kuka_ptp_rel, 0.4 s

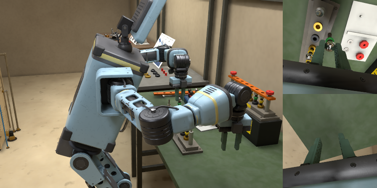R joints 112 79 -78 101 -88 101 -65, 435 -487 180, 0 1 -100, 100 -6 0, 38. L joints 114 26 -84 117 93 -96 12, 392 67 153, 0 1 -100, 98 20 0, 23. Torso joints 439. Base. Camera -1 -1346 731, 12 93 -36, 99 -13 0

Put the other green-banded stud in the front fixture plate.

R: PTP_REL {A1 0.02, A2 -0.07, A3 0.00, A4 0.05, A5 -0.01, A6 0.04, A7 0.12}
L: PTP_REL {A1 -0.72, A2 -7.33, A3 -0.56, A4 1.41, A5 -0.83, A6 0.44, A7 4.21}
L: GRIP(0.0)
